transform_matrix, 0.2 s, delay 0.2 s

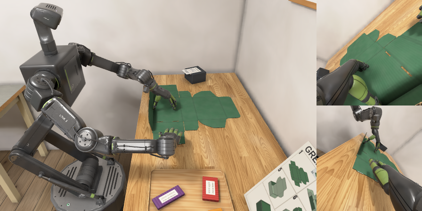R 574 -278 809, 3 24 -97, 14 96 24, 30, tips 55 104 74, 27 144 97, 4 153 102, -18 145 97, -40 122 85. L 557 48 823, 0 0 -100, -100 0 0, 96, tips 15 12 123, 21 -106 124, 4 -106 126, -13 -107 122, -28 -104 102. Base. Camera 582 -1027 1543, -5 84 -55, 100 3 -5
right matrix: -0.990 0.135 0.034 0.574 0.139 0.960 0.241 -0.278 0.000 0.244 -0.970 0.809; gripper: 0.030; thumb: 0.055 0.104 0.074; index: 0.027 0.144 0.097; middle: 0.004 0.153 0.102; ring: -0.018 0.145 0.097; little: -0.040 0.122 0.085
left matrix: -0.001 -1.000 0.003 0.557 -1.000 0.001 0.002 0.048 -0.002 -0.003 -1.000 0.823; gripper: 0.096; thumb: 0.015 0.012 0.123; index: 0.021 -0.106 0.124; middle: 0.004 -0.106 0.126; ring: -0.013 -0.107 0.122; little: -0.028 -0.104 0.102
base: 0.000 0.000 0.000

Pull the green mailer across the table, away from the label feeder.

right thumb: 0.056 0.104 0.074; middle: 0.004 0.154 0.102; ring: -0.018 0.144 0.098; little: -0.040 0.123 0.085
left matrix: -0.001 -1.000 0.000 0.524 -1.000 0.001 0.001 0.049 -0.001 0.000 -1.000 0.822; thumb: 0.015 0.013 0.123; middle: 0.004 -0.105 0.126
